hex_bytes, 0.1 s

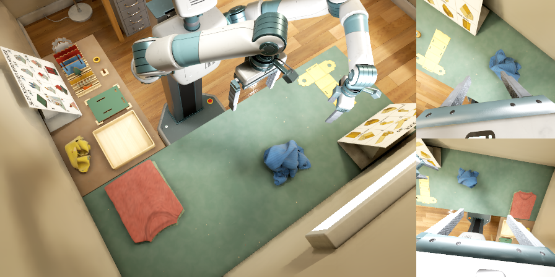R 136 741 422, 0 100 0, -83 0 -55, 128. L 527 1064 532, 0 100 0, -25 0 -97, 89. Base. Camera 1452, 1 94 35, 100 -1 0

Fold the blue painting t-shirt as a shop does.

80080080080080080000080B8228E5801801752581800800800
